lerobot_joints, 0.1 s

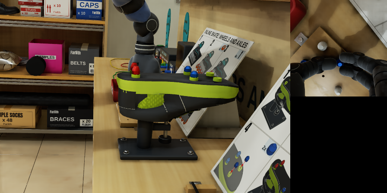R joints 145 -2 -129 108 -36 40 -112, 630 150 16, 1 -1 -100, 67 -74 2, 4, tips 0 -15 158, 15 10 159, -15 12 160. Torso joints 325. Base. Camera 473 -968 359, 14 96 -26, 99 -13 7
{"j1.pos": 144.7, "j2.pos": -2.1, "j3.pos": -129.2, "j4.pos": 108.3, "j5.pos": -36.0, "j6.pos": 40.1, "j7.pos": -111.8, "grip.pos": 3, "thumb_x.pos": 0.0, "thumb_y.pos": -15.3, "thumb_z.pos": 157.6, "index_x.pos": 15.2, "index_y.pos": 10.3, "index_z.pos": 159.2, "middle_x.pos": -15.2, "middle_y.pos": 12.3, "middle_z.pos": 159.5, "t1.pos": 324.5, "forward.pos": 0.0, "left.pos": 0.0, "turn_left.pos": 0.0}

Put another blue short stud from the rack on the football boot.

{"j1.pos": 144.7, "j2.pos": -2.1, "j3.pos": -129.1, "j4.pos": 108.2, "j5.pos": -36.0, "j6.pos": 40.2, "j7.pos": -111.8, "grip.pos": 0, "thumb_x.pos": 0.0, "thumb_y.pos": -12.5, "thumb_z.pos": 156.5, "index_x.pos": 15.2, "index_y.pos": 8.9, "index_z.pos": 158.6, "middle_x.pos": -15.2, "middle_y.pos": 9.3, "middle_z.pos": 158.5, "t1.pos": 324.5, "forward.pos": 0.0, "left.pos": 0.0, "turn_left.pos": 0.0}
